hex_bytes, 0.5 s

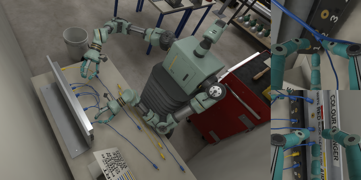R -127 737 538, -21 54 -81, -90 -43 -6, 26, tips 0 -21 147, 18 10 147, -19 11 146. L -40 916 367, -75 39 -54, -30 53 80, 26, tips 0 22 146, 19 -10 146, -18 -11 146. Base. Camera 1018, 17 83 54, 98 -20 0

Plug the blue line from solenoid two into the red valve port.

8027FF801800800800D0580080080080080080080080080095F6E95D15F1944B65CF2800800800800800800800800800800800800
